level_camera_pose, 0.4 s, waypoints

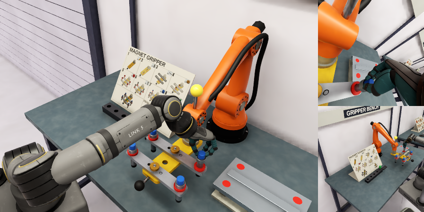R 135 564 528, 4 100 0, 99 -4 10, 10, tips 13 27 104, 18 45 104, 4 53 104. Base. Camera 782, 1 60 80, 100 -1 0
R534641382504600500599496510010t500500500i500500500m500500500 B500500500

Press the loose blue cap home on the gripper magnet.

R534644382501600499600499510000t502519493i499494498m500488494
